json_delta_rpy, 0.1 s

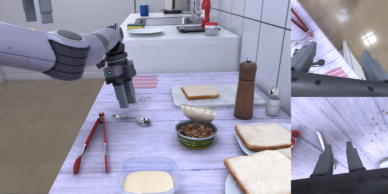R 565 -228 41, 6 -21 -98, 97 25 1, 30. L 399 -59 302, 0 0 -100, 0 100 0, 94. Camera 62 -844 363, 64 68 -36, 72 -69 -3

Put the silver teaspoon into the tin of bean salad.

{"right": {"position": {"x": -7.5, "y": -3.1, "z": -1.7}, "rotation": {"roll": 0.6, "pitch": 0.1, "yaw": 0.0}}, "left": {"position": {"x": 0.0, "y": -0.1, "z": 0.0}}}
